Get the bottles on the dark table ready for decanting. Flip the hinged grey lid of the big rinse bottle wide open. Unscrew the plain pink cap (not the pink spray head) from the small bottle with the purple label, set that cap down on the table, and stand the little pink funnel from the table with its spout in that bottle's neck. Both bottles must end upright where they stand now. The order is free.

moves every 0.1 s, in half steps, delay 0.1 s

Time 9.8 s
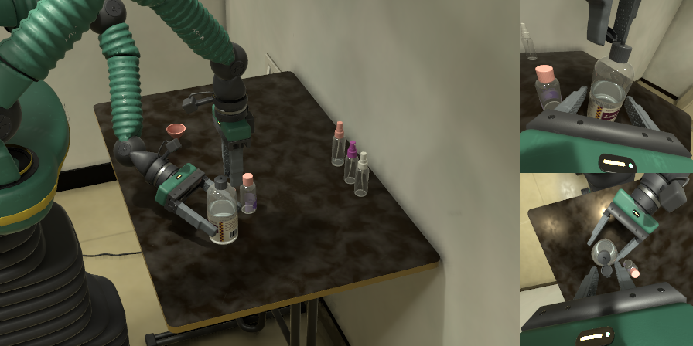C535 R485743594500600500466500594037e439617567 L482768589580534451448500415084e413683669

R499438504500514500500 L471486515
R501432513500538500500 L467484517
R506442520500562500505 L465484520
R508462524500580500500 L460482524
R508478524500590500500 L462482528500502500503
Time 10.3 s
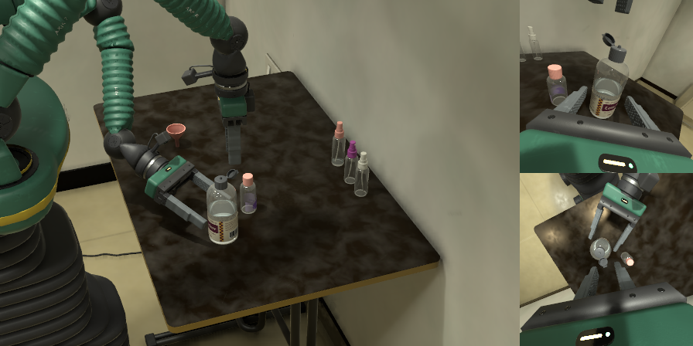C535 R486729596500600500492500600040e433611566 L475765594580535451448500415084e410679673

R506484523500592500500 L474486536
R506486523500592500503 L488490540500502500495
R507490522500592500500 L497494544500504500500
R507494522500592500500 L510496547498506499500
R507498522501592498500 L524498551500506500500
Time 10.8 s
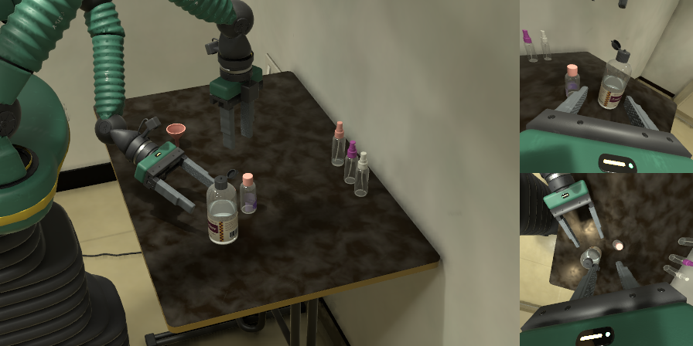C535 R488725603500600500569500572045e429614574 L470762603579535450447500416081e404674680

R506502523501592498500e499520523 L531502551500506500496
R506506523500594500500e508522517 L532502550501506498500
R509516523500592500504e515526514 L531502547501504498500
R511532524501590498500e517534518 L529502543500504500500
R509554523501576498500e521544523 L526506534
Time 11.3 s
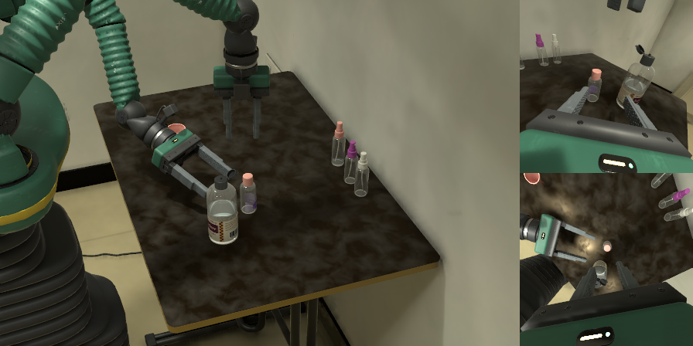C535 R491727610499600500600501495045e430619580 L477763617577534445442500419077e401671684

R505578522501556498500e525558528 L520508520500502500500
R503582517501534498504e521560526 L517512507
R503566507501516498497e521548516 L514514497
R502538501501506498500e517526504 L510510492
R499514497e510512499
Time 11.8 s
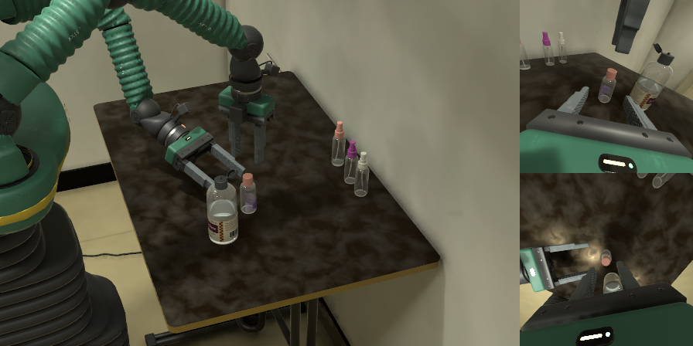C535 R493745615500600499587500451046e435632586 L483766622575534444440499420077e403673682

hold
hold
hold
hold
hold
R497518498502500501500 L515506484
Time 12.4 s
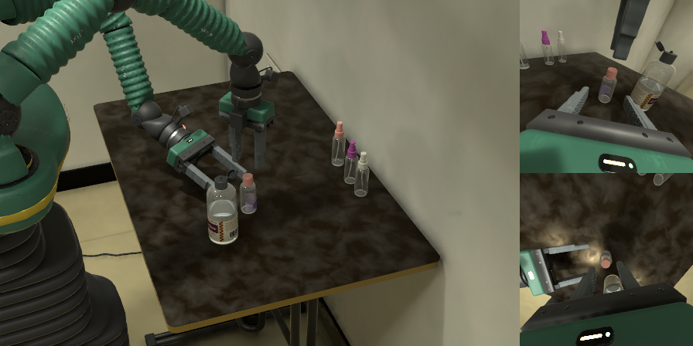C535 R493747615500600500587500450046e436633586 L484767622576534444441500420077e403674682

R497538498502500501496 L531516470502500501492
R498542499 L540520464
R499536497500502500495 L538516468502500501483
R497530498 L533510472
R497524498 L526506479
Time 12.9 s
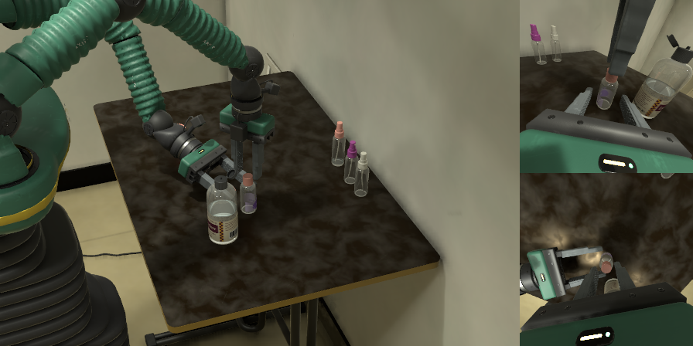C535 R492756615499600500587501450037e438639587 L492771616575535444440500420055e408679676

R498514499 L513502487
L503498495
hold
R497496498500500500463 L498496499501500498460
L498496499501500498460
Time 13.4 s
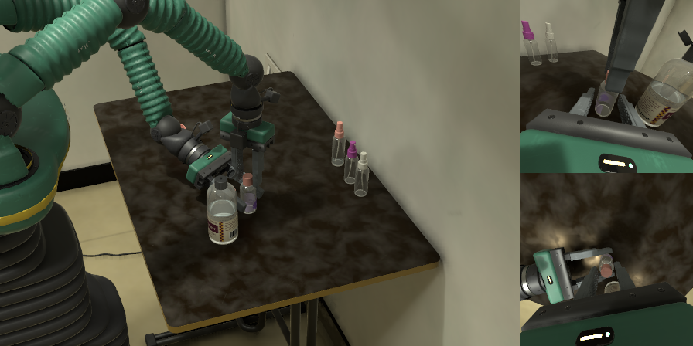C535 R492760615500600500586500450037e439641588 L495772613575535444440500420052e410681673

L499498497500500500460
R499498497 L499498497500500500463
hold
hold
R499498497501472498500
R499498497501442498500
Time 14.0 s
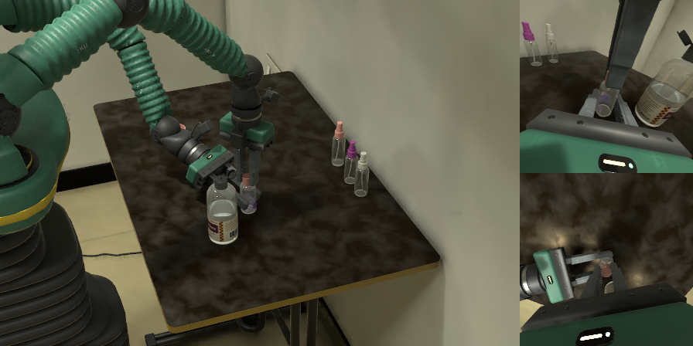C535 R492760615499600500586500450022e439641588 L495772613575535444440500420034e410682673

R499496497500416500500
R499496497502400501500
R499498497502392501500
R499498497502390501500
R498496499502392501500
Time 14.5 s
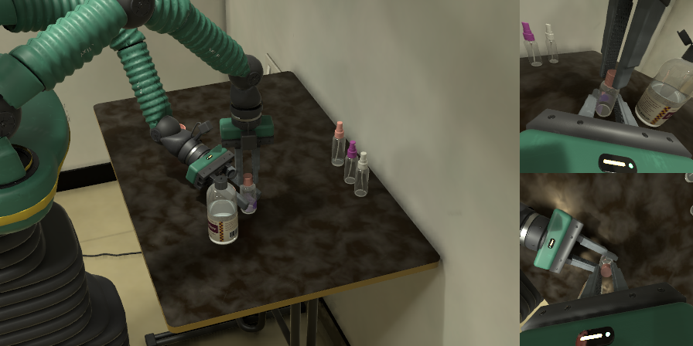C535 R492760615500600500597500524022e442640583 L495772613575535444440501420034e410682673

R498496499503392499500
R498496499503392499500
R498496499502392501500
R498498499502392501500
R498498499502392501500
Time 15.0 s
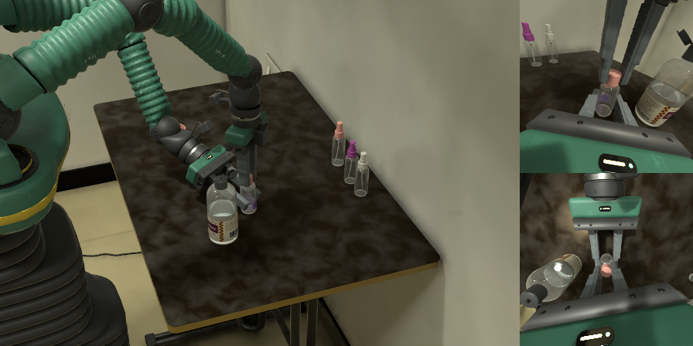C535 R492760615500600500532500595022e447639578 L495772613575535444440501420034e410682673

R498496499502392501500
R498496499502392501500
R498496499502392501500
R498496499502392501500
R498496499502392501500
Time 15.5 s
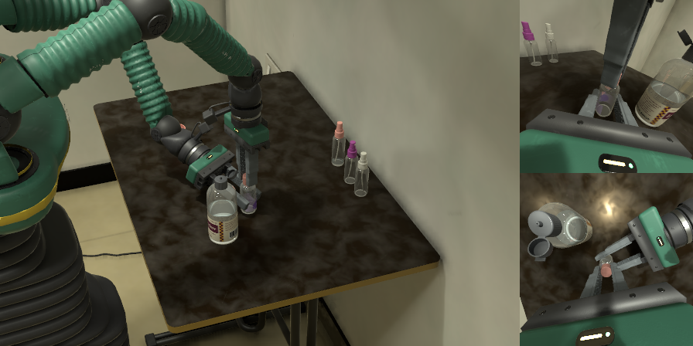C535 R492759615501600500437500578022e451640572 L495772613575535444440501420034e410681673

R498496499501392503500e521516471
R498498499501392503500
R498498499502390501500
R497498498502390501500
R497498498500392500500
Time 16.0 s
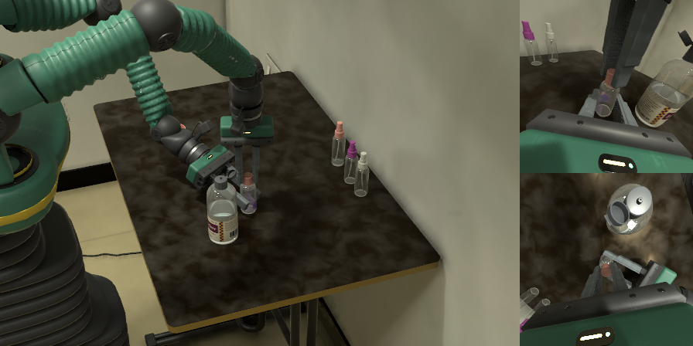C535 R492759615500600500401500488022e456642565 L495772613575535444440500420034e410681673

R499498497500392500500
R499498497501392503500
R499498497500392500500
R499498497500394500500e514522478
R498498499500410500500
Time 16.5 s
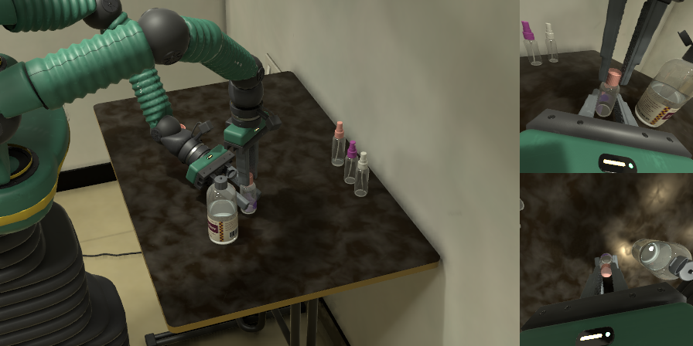C535 R492759615500600500458500409022e459645560 L495772613575535444440500420034e410681673

R499498497500430500500
R498498499500460500500
hold
hold
hold
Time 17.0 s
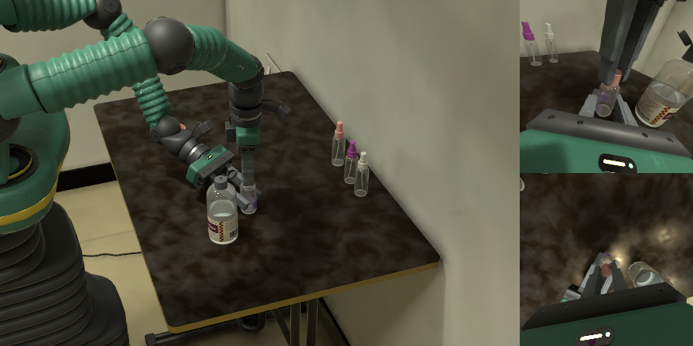C535 R492759615500600500509500400022e461648557 L495772613575535444440500420034e410682673

R499498497500500500515
R499498497500500500510
hold
hold
hold
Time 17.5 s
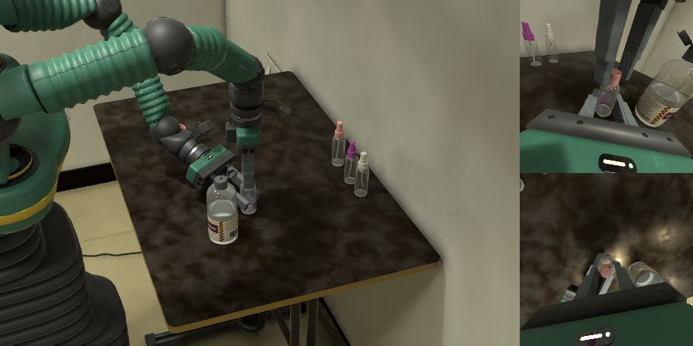C535 R492759615500600500509500400037e461648557 L495772613575535444440500420034e410682673

hold
hold
hold
R498496499500514500500
R498496499500540500500
R498498499500570500500
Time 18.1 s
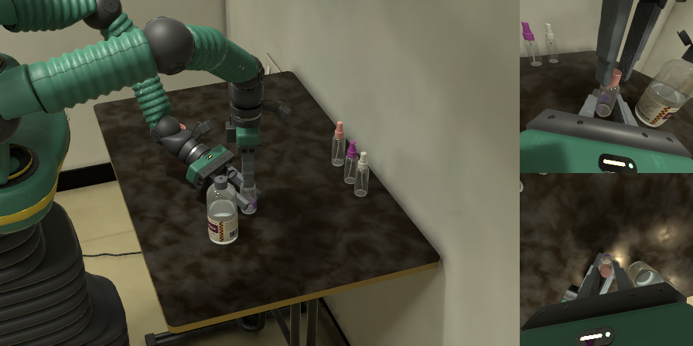C535 R492759615500600500505500400032e461648557 L495772613575535444440500420034e410682673

R498498499500592500500
R498498499500604500500
R498496499500610500500
R498496499500610500500
R498496499500608500500e491496521
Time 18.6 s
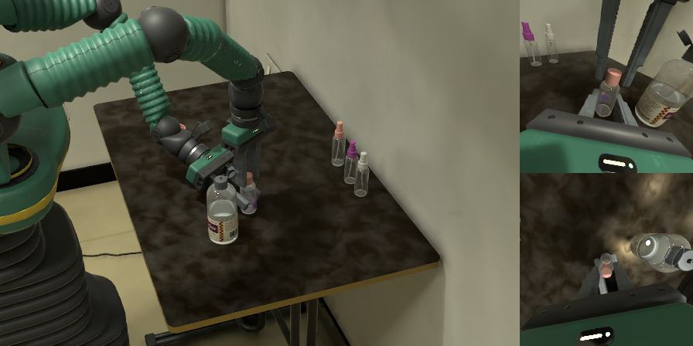C535 R492759615500600501429500429032e458644562 L495772613575535444440500420034e410682673

R498498499499610502500
R498498499499610502500
R498496499500610500500
R498496499500608500500
R498498499500608500500
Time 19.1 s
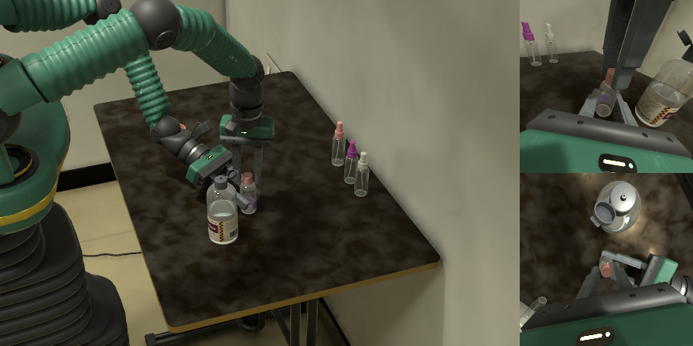C535 R492759615500600500403500523032e454641567 L495772613575535444440500420034e410682673

R498498499500610500500
R499496497500600500500
R499496497500582500500
R498498499500556500500
hold
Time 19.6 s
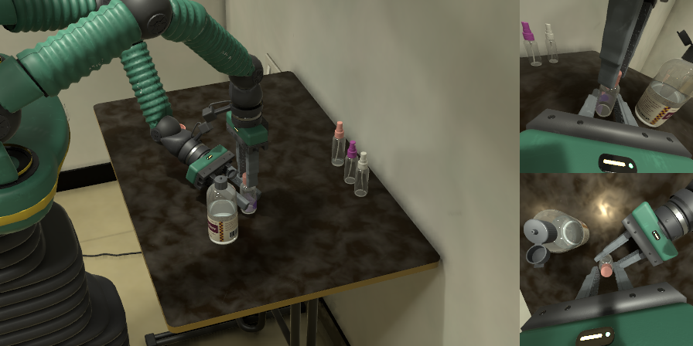C535 R492759615500600500460500592032e450639573 L495772613575534444440500420034e410682673

R498496499500506500500
hold
R499498497500498500469
hold
hold
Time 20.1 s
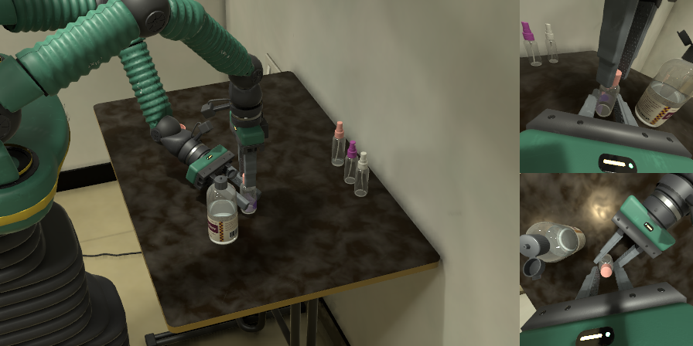C535 R492759615500600500471500596027e450639574 L495772613575534444440500420034e410682673

hold
R498496499500486500500
R498496499500460500500
R498496499500432500500
R499496497500408500500e520510473
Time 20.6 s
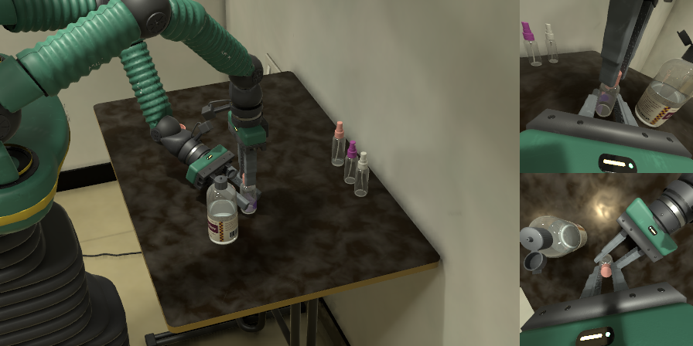C535 R492759615500600500458500591022e450639573 L495772613575534444440500420034e410682673

R499496497502394501500
R499496497502392501500
R498496499501392498500
R498496499501390498500
R498496499502390501500
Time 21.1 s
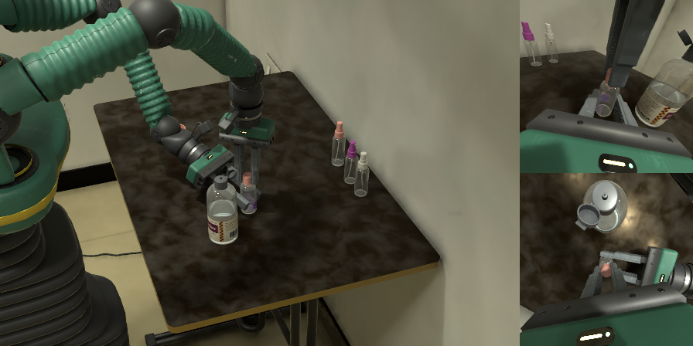C535 R492759615500600500402500520022e455641567 L495772613575535444440501420034e410681673

R498496499502390501500
R498496499502390501500
R498496499502390501500
R498496499503392499500
R498496499503392499500
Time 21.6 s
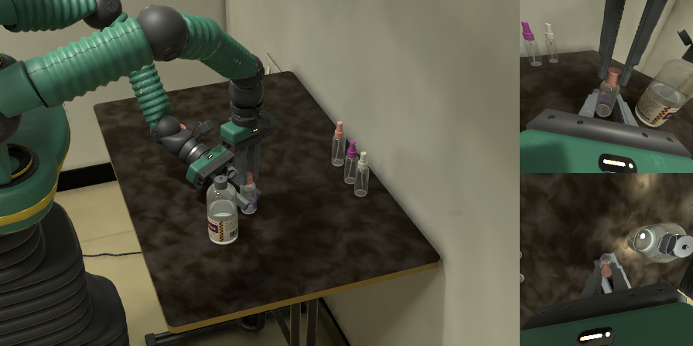C535 R492759615500600500432499427022e458645561 L495772613575535444440501420034e410681673

R498496499502400501500
R498496499502416501500
R498494499500444500500
R498492499500476500500e504508491
R498490499500494500500
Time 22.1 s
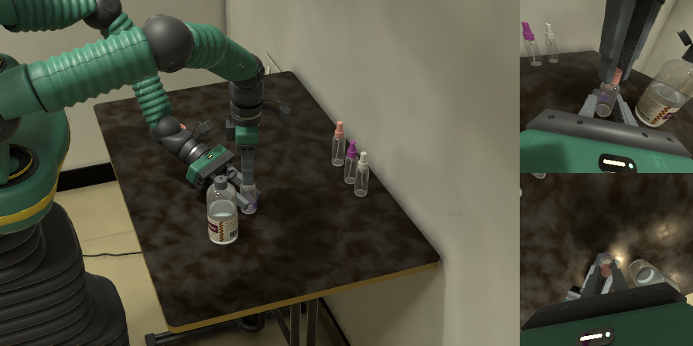C535 R492758615500600500506500400022e460647557 L495772613575535444440500420034e410682673

hold
hold
hold
R499476497
R501456491 L498498499500500500527
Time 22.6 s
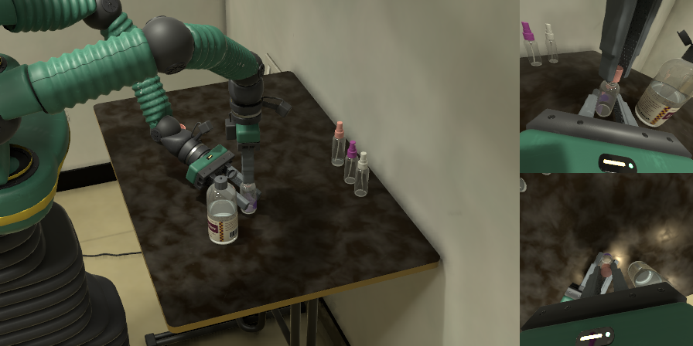C535 R492758615500600500509500400022e461647557 L495772613575535444440500420034e410682673

R506458466
R513474437
R520486415
R522494402 L496494499
R522502397 L477484513
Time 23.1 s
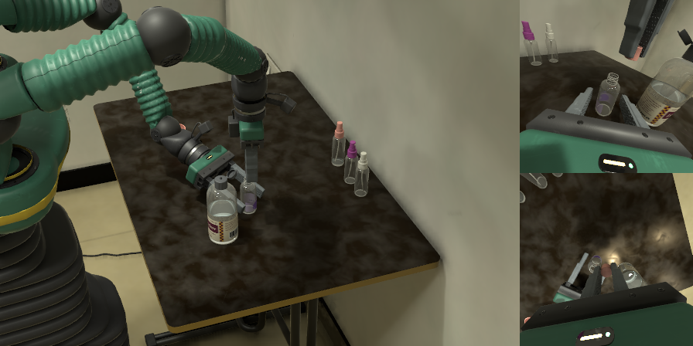C535 R495750604500600500509500400022e461639547 L495772613575535444440500420061e410682673

R524510398 L456474531
R522516402 L438466548507506500500
R521520403e505512438 L427464560517514499504
R520534415 L431470565532530499500
R516552429 L442478562546544499503
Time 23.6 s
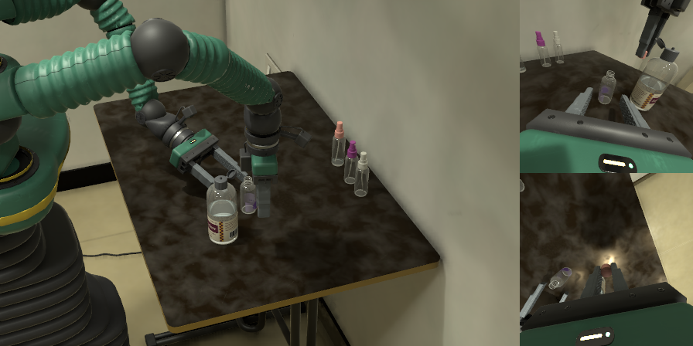C535 R502754577499600500509500400022e461637529 L483766622573538443437505422064e403671682

R509572458 L453486557554550497500
R504582483 L458490553557550497505
R498572499 L459490552558550500500
R498554503 L460488553558550500504
R497536501 L459488555558550500500
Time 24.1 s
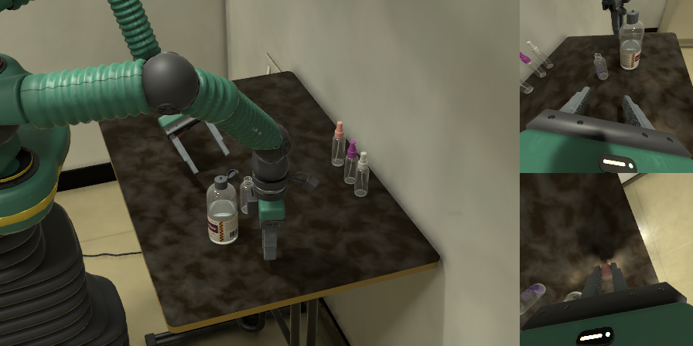C535 R504772567499600500509500400022e465650526 L470763638549565442413535465072e405647676

R497524501 L458488556558550500500
R498512499 L459486559559550498500
L461486563559550498503
L460484565558550500500
L462484566558550500500
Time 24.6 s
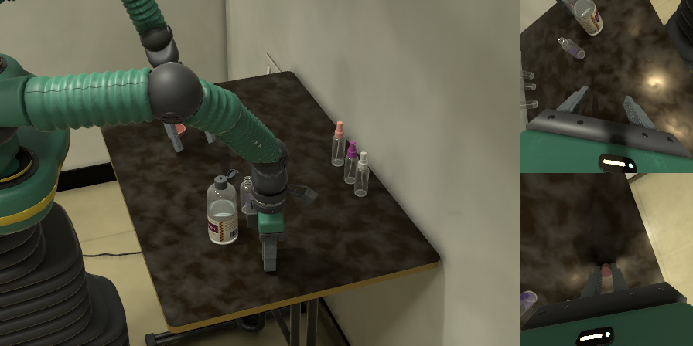C535 R504779567500600500509500400022e466654528 L460760653530589466412540526079e407629664

L462482566559550498500
L460480567559548498500
L458476575555546500500
L457478577549542501500
L465490561536530500500
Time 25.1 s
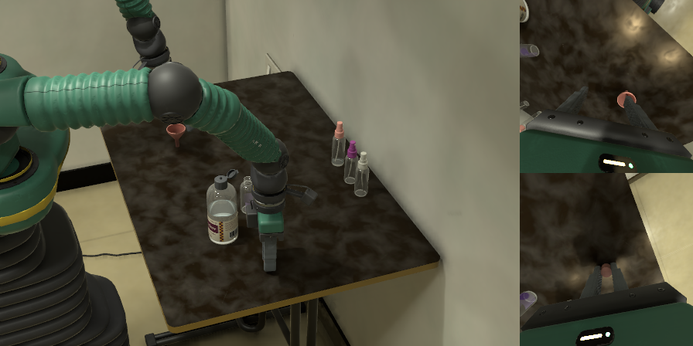C535 R504779567500600500509500400022e466654528 L450756671525597503436514576079e403618656

L476504540522516500500
L486508522510506499500
hold
hold
hold
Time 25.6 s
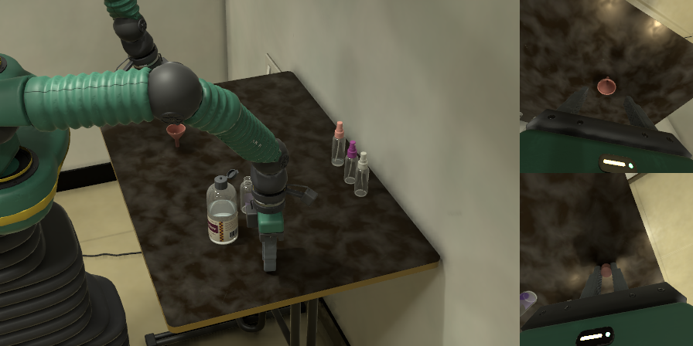C535 R504779567500600500509500400022e466654528 L444756681526595516448500586079e401617659

R497498501500500500515 L502522501
L503544502500500500497
L505548503
R500492500 L507540504500500500497
R498472499 L507534504
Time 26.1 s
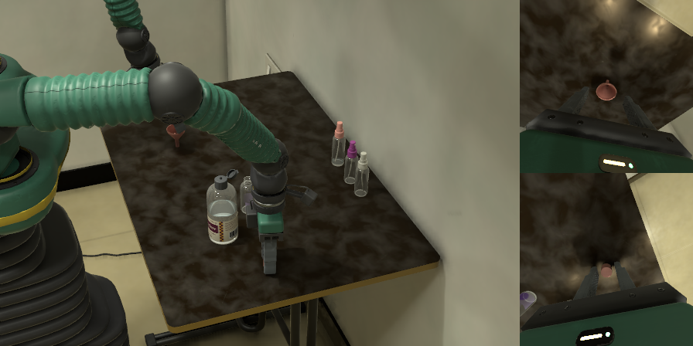C535 R504779567500600500509500400037e466654528 L445763681526595516448500585076e404624663

R499448497 L505528503501500498497
R500424493 L502514501
R499408490 L497502501500500500497
R501402484e479444470
R502408479e479452467 L498496499500500500497
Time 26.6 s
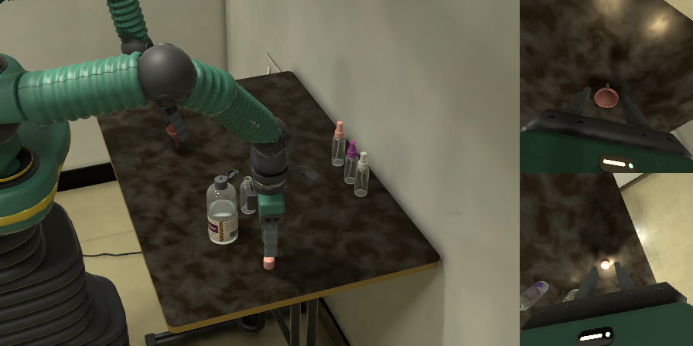C535 R504764566500600500509500400037e463643525 L447770682526595516448500585068e406630666

R503424481
R502444487 L500498500501500498497
R500470493
R498488499 L497498501500500500497
hold
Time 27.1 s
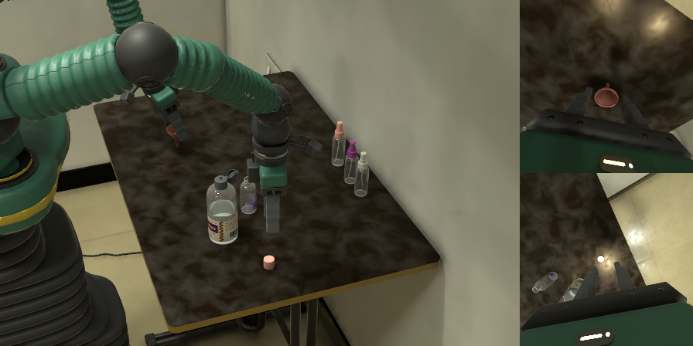C535 R505747562500600500509500400037e458633519 L447770682526595517448499585062e406630666

L498496499500500500497
hold
L498498499500500500497
hold
L499498502500500500497
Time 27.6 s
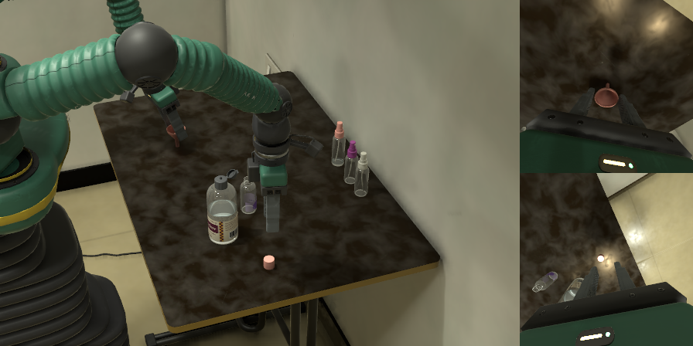C535 R505747562500600500509500400037e458633519 L447770682526595517448499585053e406630666

hold
L497496501500500500497
hold
L498496499500500500497
hold
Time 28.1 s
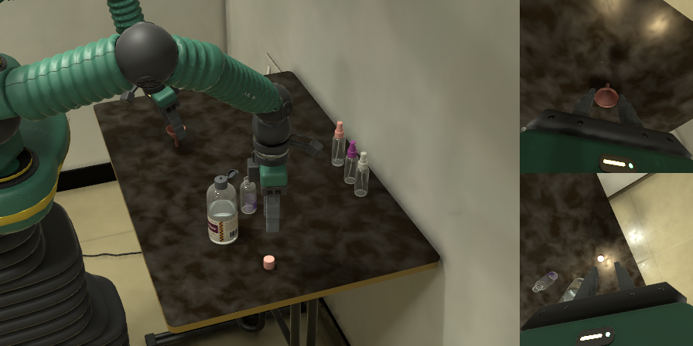C535 R505747562500600500509500400037e458633519 L447770682526595517448499585047e406630665

Le505502492
Le512500482
Le517500478
Le517502478
Le515502477
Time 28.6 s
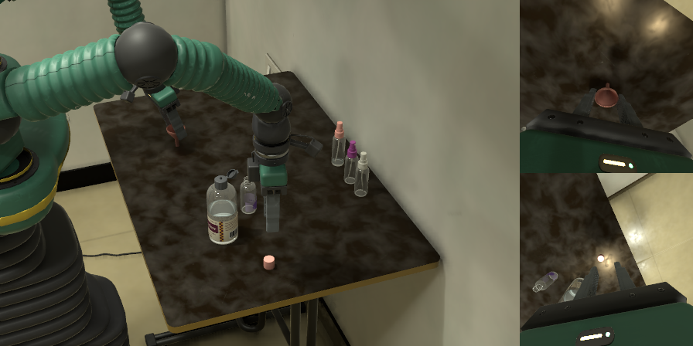C535 R505747562500600500509500400037e458633519 L447769682526595516448499585046e408629663

Le515502477
Le515502477
Le515504477
Le515506477
Le516506475
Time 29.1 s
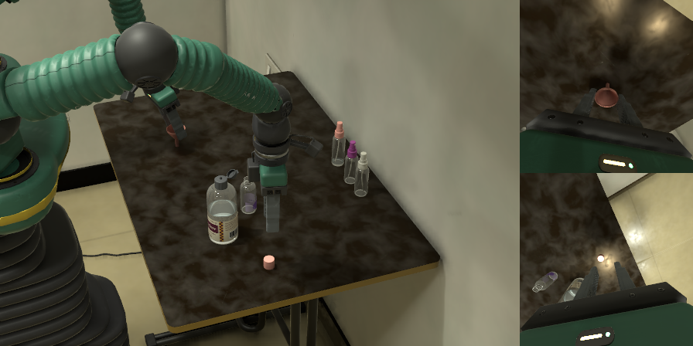C535 R505747562500600500509500400037e458633519 L447770682526595516448499585046e412629657

Le516506472
L498480499
L501458496
L510444481
L525440462
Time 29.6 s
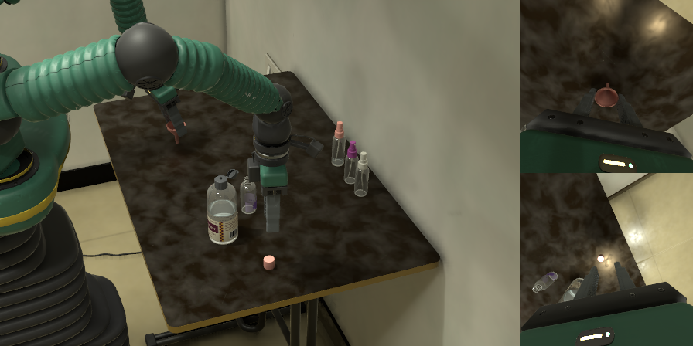C535 R505747562499600500509500400037e458633519 L447766682526595517448499585046e412626652

L537440443
L544442433500500500500
L550444428
L550446428
L551452426500498500500
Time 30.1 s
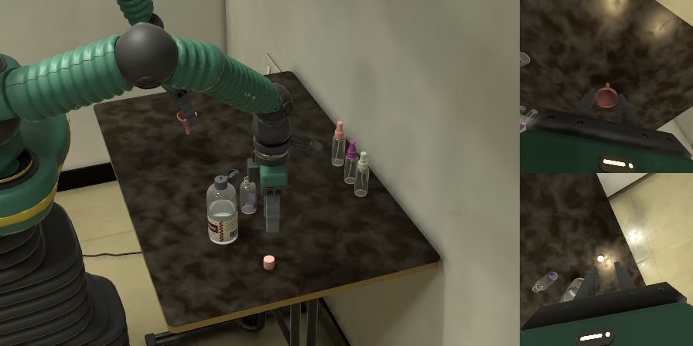C535 R505747562499600500509500400037e458633519 L457750667526595517448499585046e408615641

L552460424500496500500e500490464
L554472421498494499500e510502463
L558482419498492499500e518512454
L558490416500492500500e523522450
L555494416500490500500
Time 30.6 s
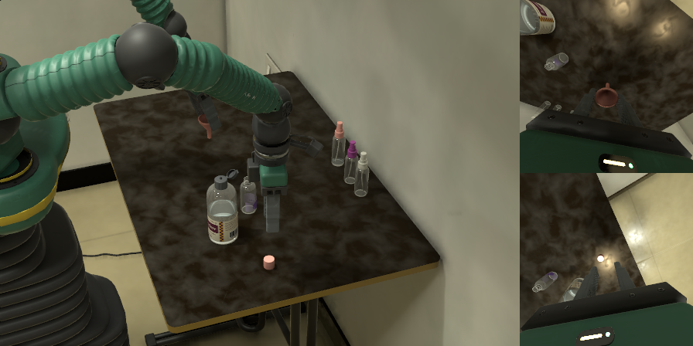C535 R505747562500600500509500400037e458633519 L472742646525595517444500583046e408613629

L555496416500490500500
L557496418499490497500
L556496419499490497500e528540475
L551498426500492500500e530544494
L536508449500494500500e528544497
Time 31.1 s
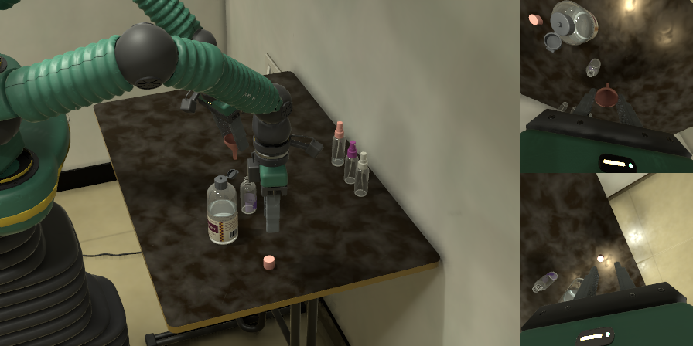C535 R505747562500600500509500400037e458633519 L488741623523595520437500577046e415622617

L520522473499496497500e521538497
L507518490
hold
L497498501
hold
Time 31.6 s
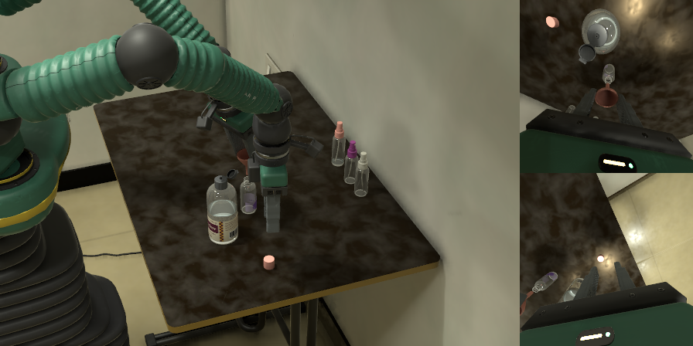C535 R505747562500600500509500400037e458633519 L493745616523595521434500575046e419629617

hold
L496506502
L496516502
L496524499
L497524501
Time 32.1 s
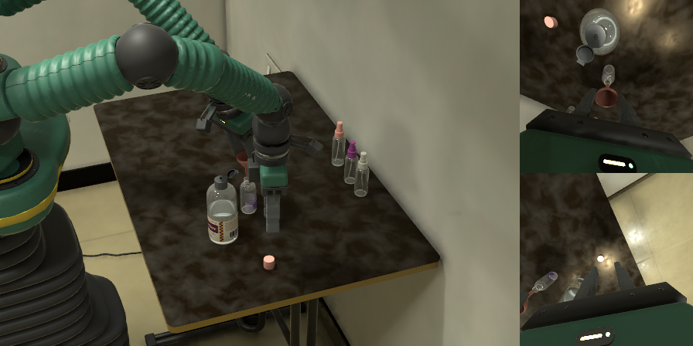C535 R505747562500600500509500400037e458633519 L493747616523595521434500575046e420630616

L496526499
L496528502500500500497e513524506
L499516502
L496506502
hold
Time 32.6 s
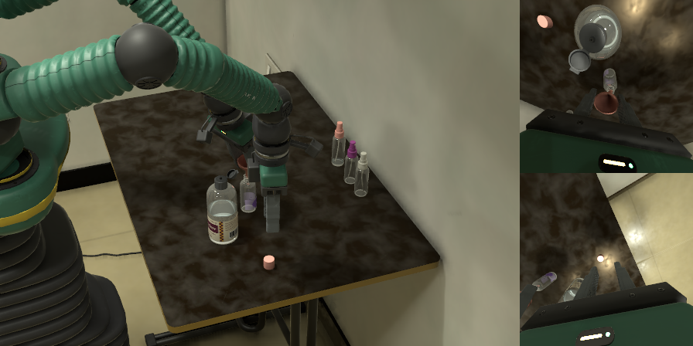C535 R505747562500600500509500400037e458633519 L493752616524595521434500575044e422634616

hold
hold
hold
L496502502
L498498499497500501500
L498498499491500499500
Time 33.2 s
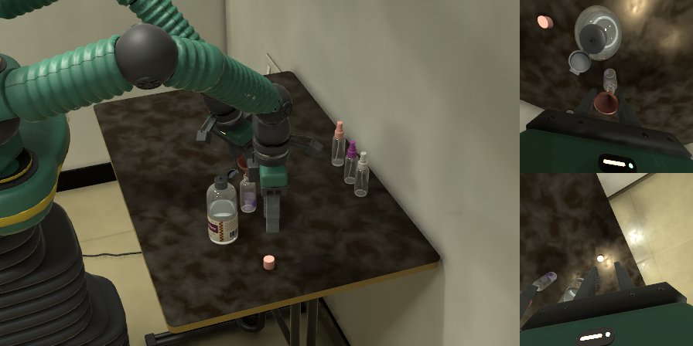C535 R505747562500600500509500400037e458633519 L493753615524595521434500575044e422634616

L498498499485500497500
L497496498481500497500
L497496498478500497500
L497496498478500497497
L498496499481500497500
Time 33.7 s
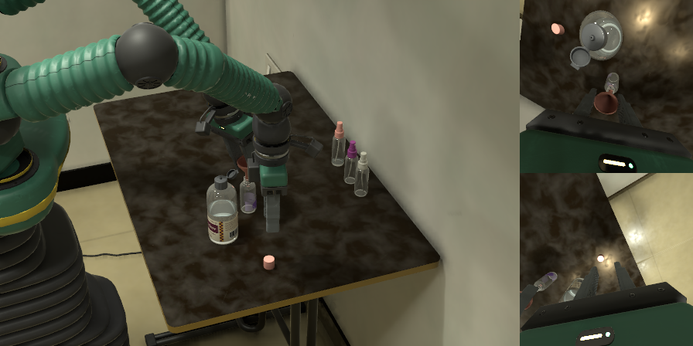C535 R505747562500600500509500400037e458633519 L493753614525597506434513574044e421632624

L498496499
L498496499496500499500
hold
hold
hold
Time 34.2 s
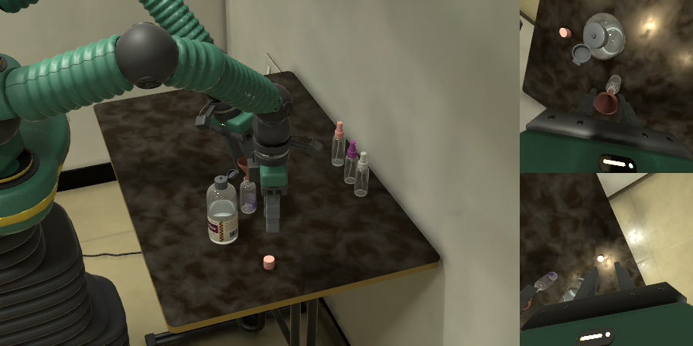C535 R505747562500600500509500400037e458633519 L494753614526596499434519573043e421632630

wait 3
L494496501
hold
L496496502
hold
hold
L499500502
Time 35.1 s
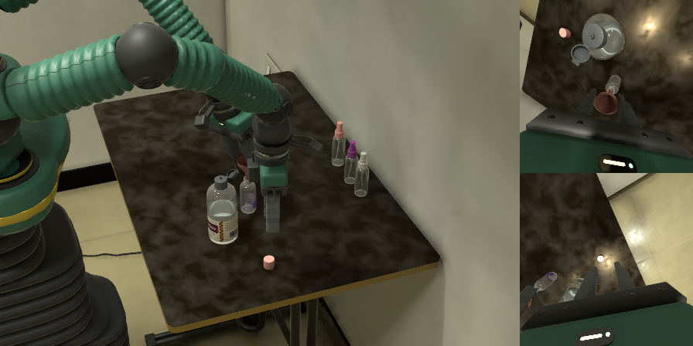C535 R505747562500600500509500400037e458633519 L493753614526596499434519573043e421632630

L498504503
L496506502
L497508501
hold
hold
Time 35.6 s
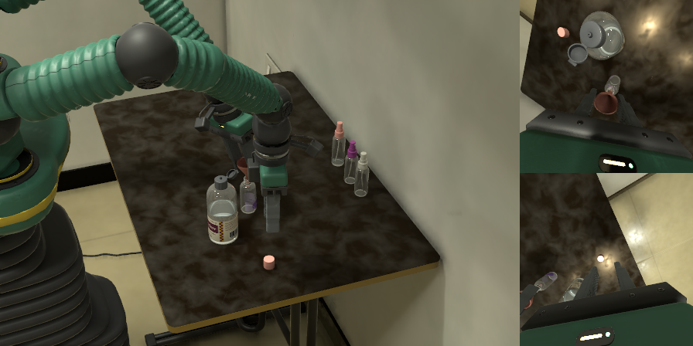C535 R505747562500600500509500400037e458633519 L493754615526596499434519573043e421633630

hold
L496502502
L496506502
L497506501
L498504499
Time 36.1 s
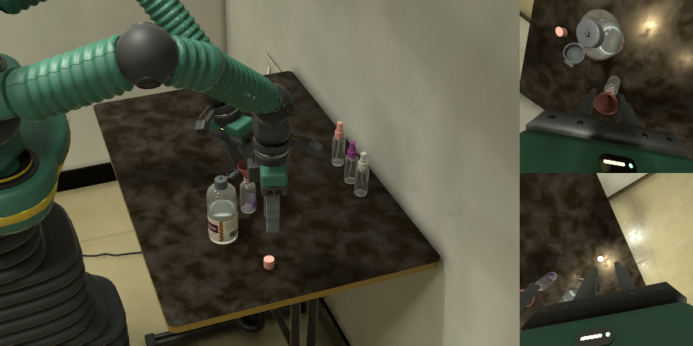C535 R505747562500600500509500400037e458633519 L493756615526596499434519573043e422634630

hold
hold
hold
L496496502500500500525
hold
hold
